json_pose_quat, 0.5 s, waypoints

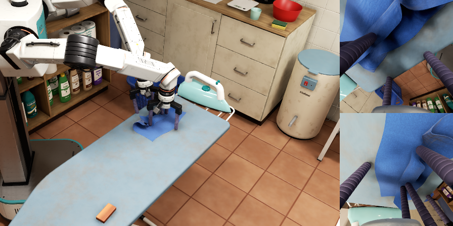R 661 -340 894, 1 -1 -100, -97 -24 0, 116. L 611 -244 883, 21 -22 -95, -95 -26 -15, 116. Camera 437 -1563 1950, 15 76 -63, 99 -13 8
{"right": {"position": [0.661, -0.340, 0.894], "rotation": [0.003, 0.789, -0.614, 0.007], "gripper": 0.116}, "left": {"position": [0.611, -0.244, 0.883], "rotation": [0.022, 0.780, -0.607, 0.153], "gripper": 0.116}}

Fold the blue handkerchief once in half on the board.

{"right": {"position": [0.691, -0.371, 0.893], "rotation": [0.004, 0.789, -0.614, 0.026]}, "left": {"position": [0.610, -0.244, 0.881], "rotation": [0.022, 0.780, -0.607, 0.147]}}
